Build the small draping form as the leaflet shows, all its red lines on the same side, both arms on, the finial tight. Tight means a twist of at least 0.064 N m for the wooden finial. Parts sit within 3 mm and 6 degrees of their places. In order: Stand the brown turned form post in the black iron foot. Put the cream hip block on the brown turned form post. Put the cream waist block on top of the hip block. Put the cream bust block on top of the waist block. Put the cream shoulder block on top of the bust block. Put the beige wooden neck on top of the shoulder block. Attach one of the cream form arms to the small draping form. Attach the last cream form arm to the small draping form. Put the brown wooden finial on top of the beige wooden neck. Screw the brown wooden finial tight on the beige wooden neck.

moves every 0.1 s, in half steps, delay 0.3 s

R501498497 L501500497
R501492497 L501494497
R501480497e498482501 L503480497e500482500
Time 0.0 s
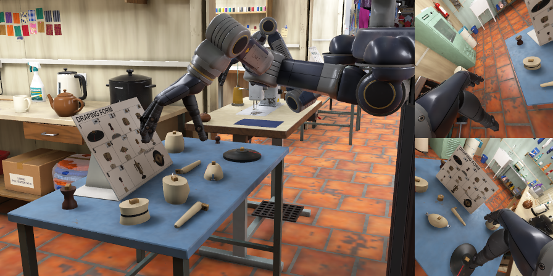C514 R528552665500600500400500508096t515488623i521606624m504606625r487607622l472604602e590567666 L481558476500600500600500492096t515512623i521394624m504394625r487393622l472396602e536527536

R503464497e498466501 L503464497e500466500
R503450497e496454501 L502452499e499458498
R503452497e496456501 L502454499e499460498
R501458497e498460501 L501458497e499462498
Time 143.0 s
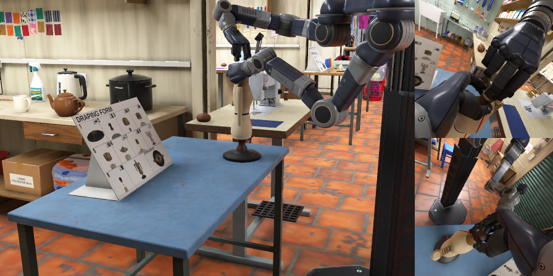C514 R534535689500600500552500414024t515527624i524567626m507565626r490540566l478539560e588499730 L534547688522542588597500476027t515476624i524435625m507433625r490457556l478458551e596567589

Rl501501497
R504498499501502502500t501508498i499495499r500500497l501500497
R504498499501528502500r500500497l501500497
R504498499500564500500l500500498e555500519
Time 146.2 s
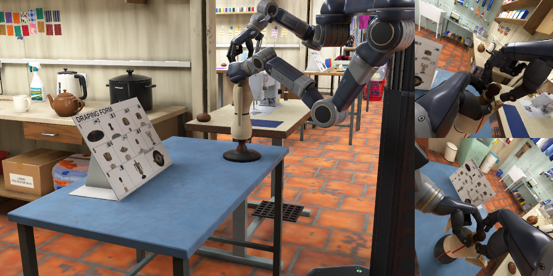C514 R534536689501600501408501462035t514522624i524572625m506572625r490542559l478541554e617517736 L534547688522542588597500476027t515476624i524435625m507433625r490457556l478458551e596567589

R504500499500398500500m500501501r500500502e425492491
R504498499500398500500e423472490
R501498497500398500500r500499502l501499502e430432492
R501498497502402499500t500508500i500496500m500495500e440406491
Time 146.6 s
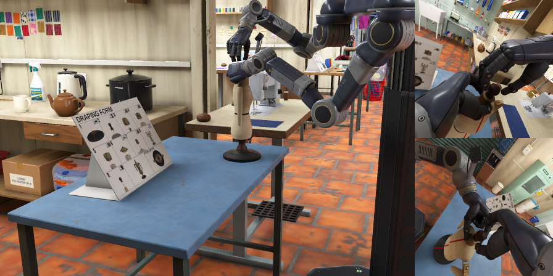C514 R534535689500600501460500408036t515521624i524572625m506572625r490541564l478540558e603520734 L534547688522542588597499476027t515476624i524435625m507433625r490457556l478458551e596567589

R503498497501410502500t500509501e446408482
R503498497501436502500t500504501m500495500e463434483
R502498499500472500500t500504500i500496500m500495500e480472490
Rt500498500m500495500
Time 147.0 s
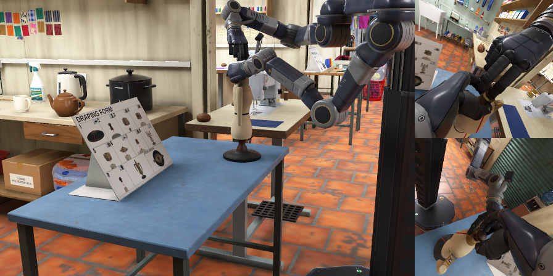C514 R534535689500600500534500406031t515525624i524570625m506570625r490540566l479539560e590503731 L534547688522542588597499476027t515476624i524435625m507433625r490457556l478458551e596567589

Ri500496500m500499499
Rt500505499i499500500m500498499
Rt500511497i499498499m500496498r500500498l500501498 Lt500478493m499514494
R501500497501520502500t501515496i499496499m500494498r500500497l501500497
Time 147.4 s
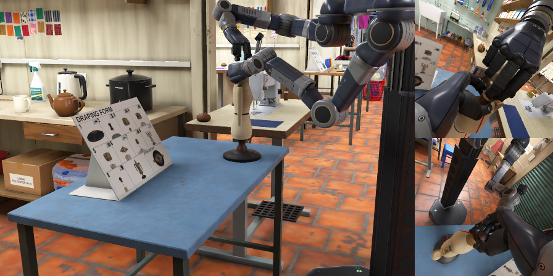C514 R534535689500600500552500415025t516527625i524566625m506566626r490540566l479539560e588499730 L534547688522542588597500476027t515476624i524435625m507433625r490457556l478458551e596567589

R501500497501554502500i500494498m500493497l501500497e548502518
R504500499500580500500t500511497r500500497l501500497e575498523
R504498501500594500500r500500497e587496521
R504498499500600500500m500493498l500500498e594492517
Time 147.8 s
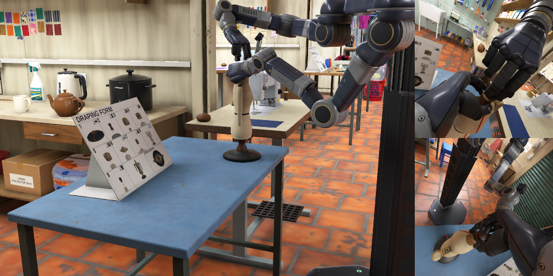C514 R534535689499600500542500409022t516530624i523567625m506566625r490540564l479539558e592499732 L534547688522542588597499476027t514476624i524435625m506433625r490457556l478458551e596567589

R501498497500602500500t501511497r500501497l500500498e598480509
R501498497501600502500e593466500
R501500497501598502500r500501497l500501498e584462493
R501500497498594501500e563482492
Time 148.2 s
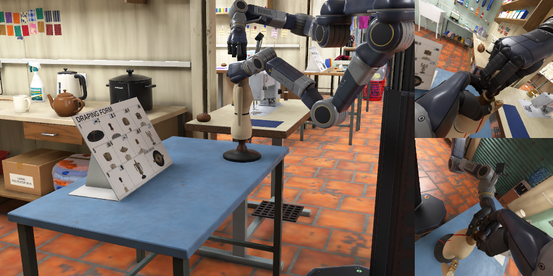C514 R534535689500600501472501404021t515530624i524566625m506565625r490540561l479539555e612496736 L534547688522542588597499476027t514476624i524435625m506433625r490457556l478458551e596567589

R502500499498588501500e542492492
R500500500501584502500r500501498l500501499e520496497
R499500498501584502500e496502501
R501500497500584500500e470514506
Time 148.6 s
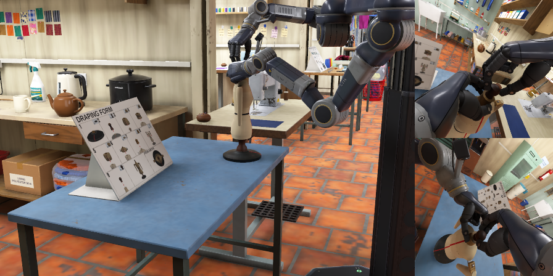C514 R534535689501600501416501446021t515529624i524565624m506565625r490541558l479540553e626491734 L534547688522542588597500476027t514476624i524435625m506433625r490457556l478458551e596568590

R501500497500588500500e438524510
R499500498500594500500e413506506
R498500501500594500500e395492495
R500500500502592499500e384492486
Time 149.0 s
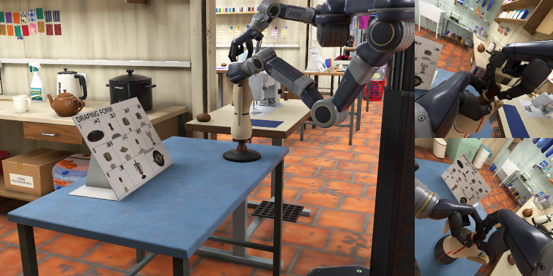C514 R535535689501600500400501506020t515529624i524565624m506564625r490542556l478541552e621493735 L534547688522542588597500476027t514476624i524435625m506433625r490457556l478458551e596567589

R499500498502570499500t501506499i499498500m500498500e402500484
R499500498502536499500t500501500i500501500m500501500e446504489
R500500500501494497500t500499500i500502500m500502500e501512502
R503502501501448497500t501498500i501504500m500503500e551534514
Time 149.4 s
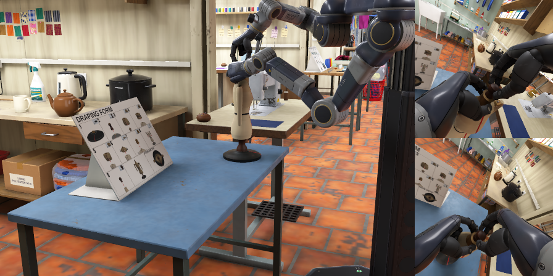C514 R534535689500600499426500567020t515529624i524564624m506564624r490542556l478541552e600492733 L534547688522542588597499476026t514476624i524435625m506433625r490457556l478458551e596567589

R504502501501418497500t501498499i500505500m500504500e581558521
R504500501500406500500t500496499i500505500m500506500r500499502l500500502e585574516
R503498497500402500500t500496500i500503501l500499504e570578508
R501498497500400500500t500497500i500502501m500504501r500499506l500499503e546574499
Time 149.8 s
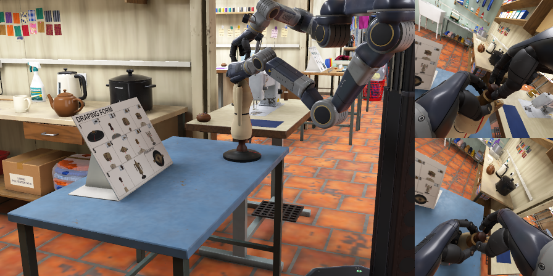C514 R534535689501600500416500554027t515524625i524567624m506566625r490542556l478541552e608498735 L534547688522542588597499476027t514476624i524435625m506433625r490457556l478458551e596567590

R501498497500398500500r500499504l501498503e518570496 Lt502478494i499509497
R501498497498398501500i500501500l501499503e492558494
R503500497498398501500r500500502l501499503e466544494
R502498499501396502500r500500502e447528494
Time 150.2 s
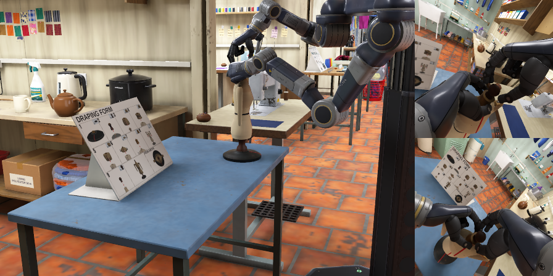C514 R534535689501600501401501484036t515521624i524571625m506572625r490541561l478540555e618513736 L534547688522542588597500476027t514476624i524435625m506433625r490457556l478458551e596567589

R502498499501396502500r500500502l500500502e432514491
R501498497500396500500r500500502e420500489
R503500497500398500500t500506500i500495500m500495500r500500502e423478490
R503500497500404500500t500510500e437444494
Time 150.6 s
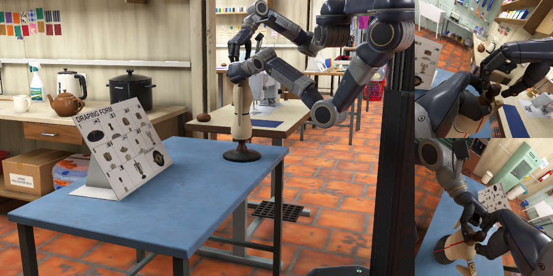C514 R534535689500600501441500419037t515521624i524572625m506572626r490540564l479539558e608520735 L534547688522542588597500476027t514476624i524436625m506434625r490457556l478458551e596567589

R502498499502424499500t500504500i500495500m500494500e454430494
R502498499501462502500t500503500i500495500m500494500e475458496
R504498499501490502500t500499500i499499500m500499500
Rt500505499i499498499m500498498r500500499l500500499
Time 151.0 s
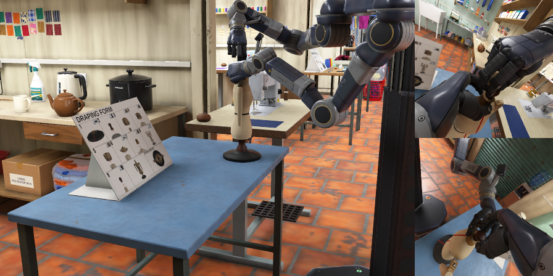C514 R534536689500600500510500401026t515527624i524568625m506568626r490540566l479539559e594511733 L534547688522542588597500476027t514476624i524436625m506434625r490457556l478458551e596567589

Rt501509498i499496499m500497498r500500497l501500497
R499500498500500500500t501510498i499495499m500496498
R501500497500504500500t501513496i499492498m500494498r500500497l501501497
R501500497500518500500t502519494i499489497m499491497r500500497l500500498
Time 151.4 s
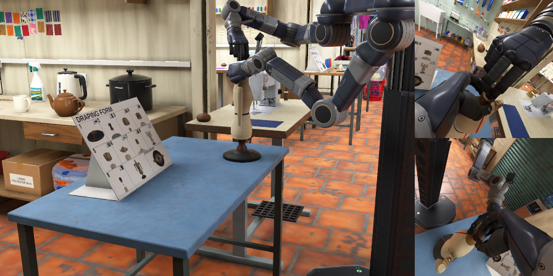C514 R534535689499600500520500402023t515528624i524567625m506565625r490540565l479539559e594509733 L534547688522542588597500476027t514476624i524436625m506434625r490457556l478458551e597567589

R502500499500538500500t502519493m499490496l500500498 Lt503477493m499513495
R502500499500564500500t502521493i498487496m500489496r500500497l500500498e558504514
R502502499500584500500l500501498e579496516
R504502499500592500500r500501497l500501498e586492511
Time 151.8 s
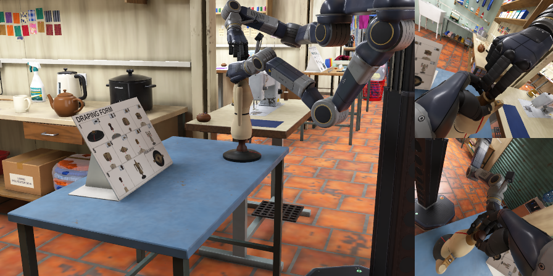C514 R534535689500600500511500401020t515531623i524566625m506564624r490540561l479539555e597510734 L534547688522542588597499476027t514476624i524436625m506434625r490457556l478458551e596567589

R502502499500584500500l500501498e574488507
R501502497500564500500 Le498502501
R501502497500546500500m499491497r499501499l500501499
R499502498501538502500
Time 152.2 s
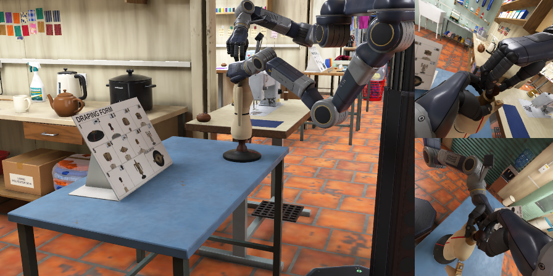C514 R534535689500600500451500413019t515531624i524566625m507563624r490541558l479540553e614508736 L534547688522542588597499476026t515476624i524435625m506433625r490457556l478458551e596567589

R501502497501536502500
R503500497500536500500r500501499l500501499
R504500499500536500500
R501502497500536500500
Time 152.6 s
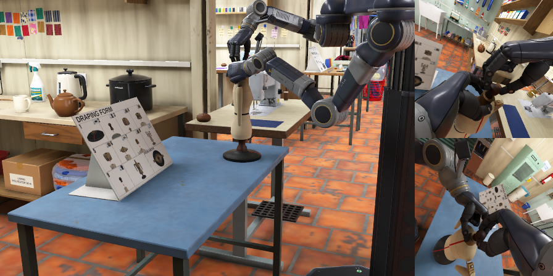C514 R534535689500600500424500435019t515530624i524565625m506563624r490541557l478541551e621504736 L534547688522542588597500476026t515475624i524435625m506433625r490457556l478458551e596567589

R501502497500538500500e518470496
R501500497500538500500e515464495 Lt502479494i498511497
R501500497500536500500e511464494
R501502497500536500500
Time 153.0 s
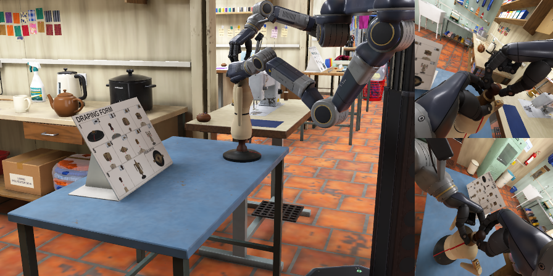C514 R534535689500600500409500458019t515530624i524565625m506563625r490542556l478542551e625498735 L534547688522542588597500476026t515475624i524435625m506433625r490457556l478458551e596567589

R501502497500536500500
R501502497502536499500e489484499
R501502497503536501500e480500503
R499502498501538502500e474506504
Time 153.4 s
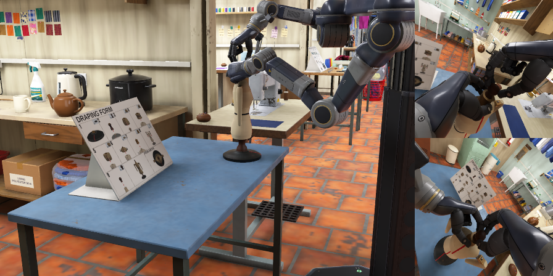C514 R534535689500600500401500485019t515530624i524565625m506563625r490542556l478542551e626491734 L534547688522542588597500476026t515475624i524435625m506433625r490457556l478458551e596567589

R500502500500538500500e468508505
R502502499500536500500e463510504
R501502497502536499500e461504503
R501502497502538499500e458494499
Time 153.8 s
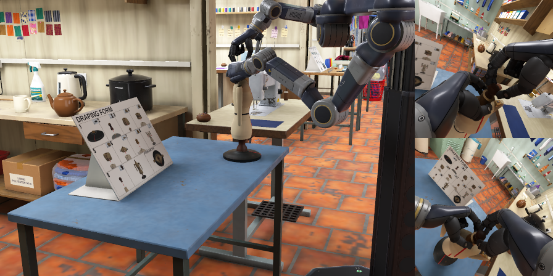C514 R534535689500600500401500513019t514530624i524565625m506563625r490542556l478542551e621491735 L534547688522542588597500476026t515475624i524435625m506433625r490457556l478458551e596567589

R500502500502538499500t505522493r500501500e453498499
R500502500502538499500e451500498
R502502499500538500500e452498495 Lt501479494
R502502499500538500500e449502494
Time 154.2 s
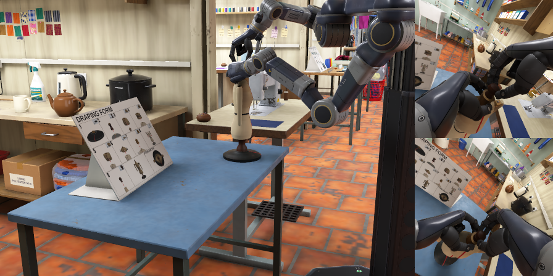C514 R534535689500600500408500540018t513530624i524564625m506563625r490542556l478542551e613491735 L534547688522542588597500476026t515475624i524435625m506433625r490457556l478458551e596567589

R502502499502534499500e449508494
R501498497500498500500t508523492i498491497e503500501 L502498499
L501498497
R504500501
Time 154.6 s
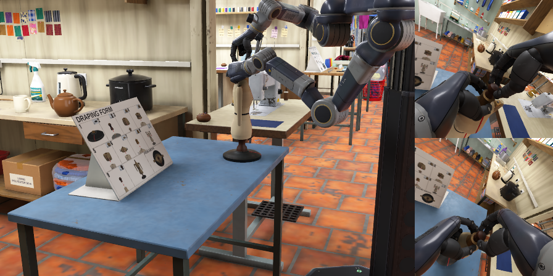C514 R534535689500600500422500563018t512530624i524563624m506563625r490543556l478542551e603491734 L534547688522542588597500476026t514475624i524435625m506433625r490457556l478458551e596567589

hold
hold
R499502496502514499500e473504496
R499502496504526499500e455502492
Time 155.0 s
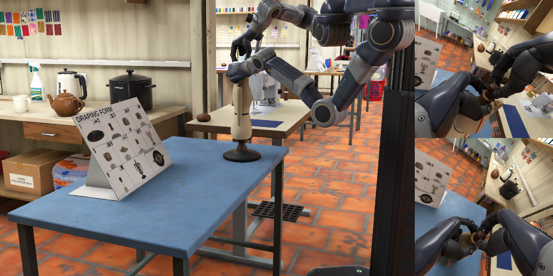C514 R534535689499600499420500560018t513530624i524564625m506563625r490543556l478542551e606490734 L534547688522542588597500476026t514475624i524435625m506433625r490457556l478458551e596567589

R499502498502526499500e457506491
R501502497502522499500e466506494
R502502499502514499500
Rt509523492
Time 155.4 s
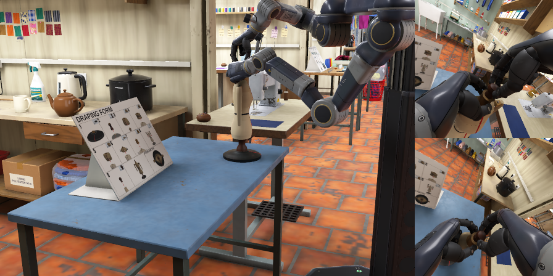C514 R534535689500600501427499568018t513530624i524564625m506563625r490543556l478542551e599491733 L533547688522542588597500476026t514475624i524435625m506433625r490457556l478458551e596567589

hold
hold
R501498497500500500500
hold
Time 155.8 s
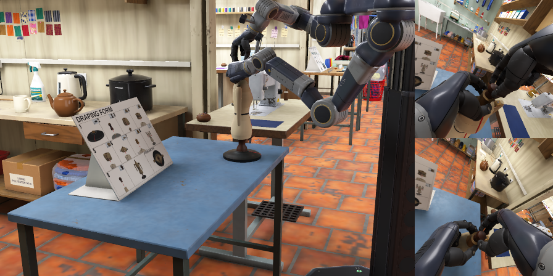C514 R534535689500600501432499574018t512530624i524564624m506563625r490543556l478542551e597491732 L534547688522542588597499476026t514475624i524435625m506433625r490457556l478458551e596567589

Rt510523491i498490497
hold
R503498497500500500500
hold
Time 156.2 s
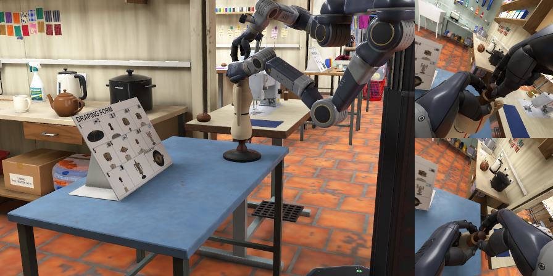C514 R534535689500600501432499573018t513531624i524564625m506563625r490543556l478542551e597491732 L533546688522542588597499476026t514475624i524435625m506433625r490457556l478458551e596567589

hold
Rt509522492m500490496
R502500499t507515495i499492498m500493497
R500502500500502500500t502505499i500498499m500498499
R500504500t500499500i500501500m500501500 Lt502486497i499508498m500510496
R502504499t500498500i500503500m500503500 Lt500496499i500502499m500503499
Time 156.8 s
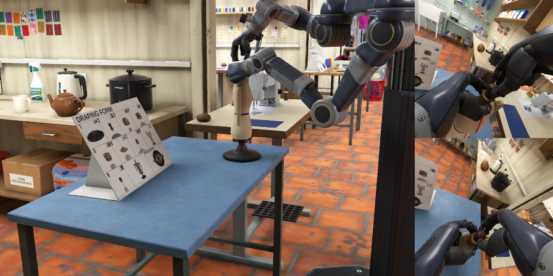C514 R534535688500600501432499573018t514531623i524564625m506564625r490543556l478542551e597491732 L534546688523542588597499475026t514475624i524435625m506433625r490457556l478458551e596567589

R502504499t501498500i500504500m500504500 Lt500501500i500499500m500499500
Rt501497500i500505500m500505500 Lt500502500i500498500m500498500
R502494499t502493500i500506500m500506500r500500503l500499501 Lt500503500i500497500m500497500
R503472497t502493500r500499504l501498505e491506499 Lt500504500i500495500m500496500r500500501
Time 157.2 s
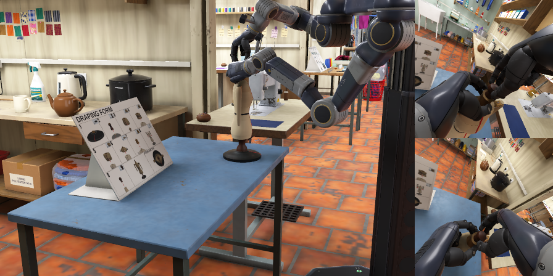C514 R534536689500600501432499574025t513527624i524567625m506567625r490543556l478542551e597491732 L534547688522542588597499476029t514476624i524433625m506431625r490457556l478458551e596567589

R504450499500502500500t501496500r500498507l500498504e487508498 L503496495t500512500i500486500m500488500r500501502l500501501
R509438508l501498506e496504499 L497490480t501514500i500484500m500486500r500502506l501502505
R516434522t500500501i500500501r500500503e514500504 L492482463t501510501r500501504l500502504
R531446542r500500502l501499504e553498512 L492474444r500501506l501502506
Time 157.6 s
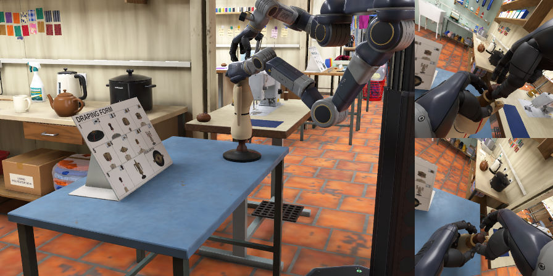C514 R534530689500600500433500574037t515520624i524572625m506572625r490542560l478540554e596492732 L534546688522542588597499476041t514482624i524427626m506425626r490457556l478458551e596567589

R541464560r500500502e585494514 L495468430t500501500r500501505
R540478556e586494511 L504470425l501500504
R530486540r500499501e561500505 L514476430l500500502
R517494520r500499501 L519486443r500500501
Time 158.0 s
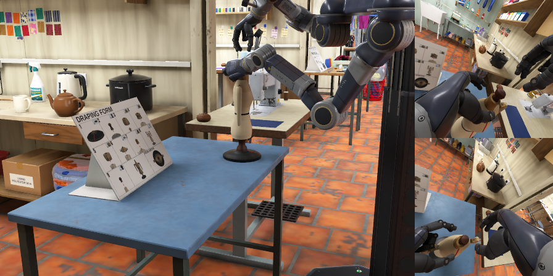C514 R539519698500600500433500574038t515520625i524573626m506573625r490541565l479539559e606492734 L532542677522542588597499476062t515492625i524415626m506415625r490459564l479461557e595569586

L518492458
L509496478
hold
hold
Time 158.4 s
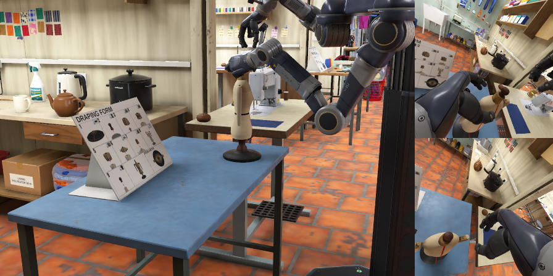C514 R543517704500600500433500574038t515520625i524572626m506573625r490540566l479539559e615492735 L535538665522542588597500476062t515492624i524415626m506415625r490460566l479461559e597571581

hold
hold
hold
hold
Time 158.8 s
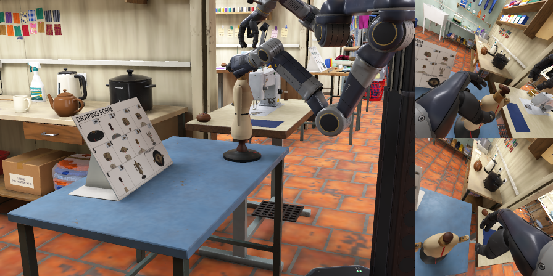C514 R543518704500600500433500574037t515520625i524572626m506573625r490540566l479539559e615492735 L535538664522542588597499476062t515492624i524415626m506415625r490460566l479461559e597572581

R503498497
hold
hold
hold
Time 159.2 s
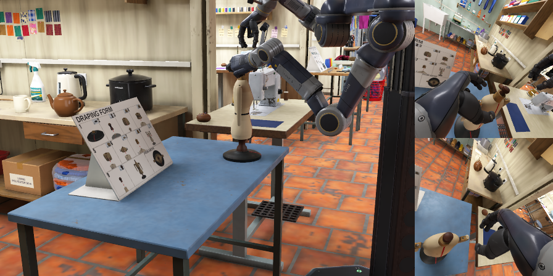C514 R543518704500600501433500574037t515520625i524572626m506573625r490540566l479539559e615492735 L535538664522542588597499476062t515492624i524415626m506415625r490460566l479461559e597572581

hold
hold
hold
hold
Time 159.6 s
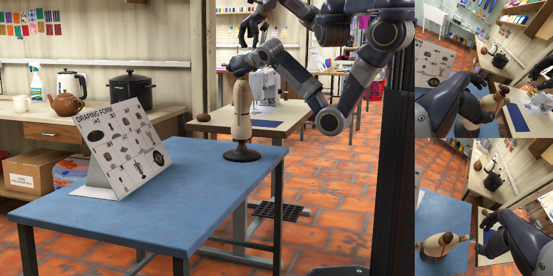C514 R543518704500600501433500574037t515520625i524572626m506573625r490540566l479539559e615492735 L535538664522542588597499476062t515492624i524415626m506415625r490460566l479461559e597572581

done
